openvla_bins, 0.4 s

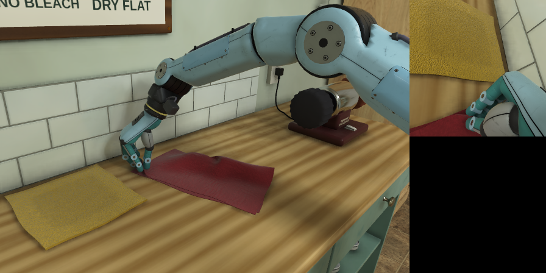R -161 72 798, 8 91 42, -97 17 -19, 0, tips 15 37 126, 23 50 126, 4 52 126, -13 50 122, -29 52 110. Camera 1285, 3 -92 -39

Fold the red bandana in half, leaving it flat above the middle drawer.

128 128 128 128 128 128 104 127 108 130 127 147 129 128 142 129 128 142 128 130 141 128
